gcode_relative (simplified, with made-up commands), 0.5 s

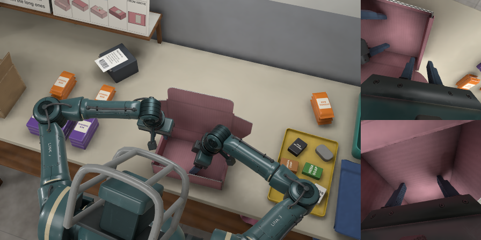R 439 -32 17, -1 35 -94, -100 -3 0, 80. L 449 101 113, 21 0 -98, -3 100 0, 32. Base. Camera -224 -235 1305, 52 20 -83, 32 -95 -3

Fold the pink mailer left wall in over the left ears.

T1 G91 G1 X0.5 Y-0.1 Z0.3 A0.0 B0.0 C0.0 S79.9
T2 G91 G1 X5.0 Y-1.1 Z-47.2 A0.9 B-15.8 C-0.5 S27.1
